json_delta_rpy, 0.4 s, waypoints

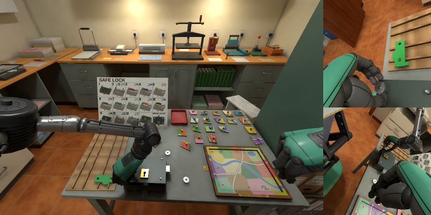R 296 -260 1082, 0 0 -100, -3 100 0, 0, tips 15 59 118, 22 44 122, 5 40 120, -10 42 57, -21 42 51. L 354 171 877, 0 0 -100, 58 -81 0, 23, tips 15 -28 124, 24 -67 125, 6 -65 125, -10 -40 66, -22 -39 60. Base. Head 6 34. Camera 110 10 1398, 80 9 -60, 11 -99 -1

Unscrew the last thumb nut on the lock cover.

{"right": {"position": {"x": 0.6, "y": 0.2, "z": -0.3}, "rotation": {"roll": 0.0, "pitch": 0.1, "yaw": 0.1}, "thumb": {"thumb_x": 2.4, "thumb_y": 5.4, "thumb_z": -3.0}, "index": {"index_x": -0.7, "index_y": -2.5, "index_z": -0.8}, "middle": {"middle_x": 0.1, "middle_y": 0.5, "middle_z": -0.2}, "ring": {"ring_x": 0.1, "ring_y": 0.0, "ring_z": 0.4}, "little": {"little_x": 0.1, "little_y": 0.0, "little_z": -0.1}}, "left": {"position": {"x": 0.6, "y": 0.4, "z": 0.7}, "rotation": {"roll": 0.0, "pitch": -0.2, "yaw": 0.3}, "grip": 0.05, "thumb": {"thumb_x": 0.0, "thumb_y": -4.7, "thumb_z": -0.7}, "index": {"index_x": -0.9, "index_y": 3.0, "index_z": 0.2}, "middle": {"middle_x": 0.0, "middle_y": 4.0, "middle_z": -0.4}, "ring": {"ring_x": -0.1, "ring_y": 0.3, "ring_z": -0.5}, "little": {"little_x": 0.2, "little_y": 0.0, "little_z": 0.2}}, "base": {"forward": -0.1, "left": 0.0, "turn_left": 0.0}}
